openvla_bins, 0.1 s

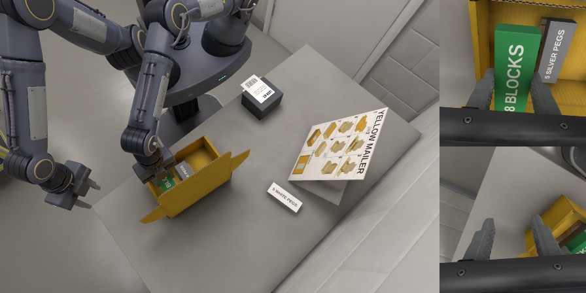R -360 138 765, 15 45 88, 29 -87 39, 44. L -175 101 862, 10 52 85, 82 -53 22, 41. Base. Camera 964, 0 -39 -92

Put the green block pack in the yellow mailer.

128 128 128 128 128 128 103 129 131 132 128 128 128 85 128 128 128
